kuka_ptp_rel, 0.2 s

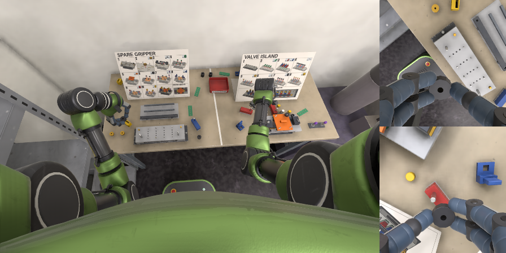R joints 18 11 85 -24 -65 -141, 553 -416 141, -1 2 -100, -59 80 2, 15, tips 0 -18 145, 12 15 146, -12 14 146. L joints 16 -3 134 34 -104 139, 426 259 322, 0 0 -100, 75 -66 0, 14, tips 0 16 145, 12 -15 147, -12 -15 146. Torso joints 844. Base. Head -4 67. Camera 91 -5 965, 39 -3 -92, -7 -100 0

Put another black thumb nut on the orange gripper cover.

R: PTP_REL {A1 6.45, A2 0.53, A3 -0.18, A4 4.86, A5 1.70, A6 -8.61}
R: GRIP(0.5)
L: GRIP(0.2)
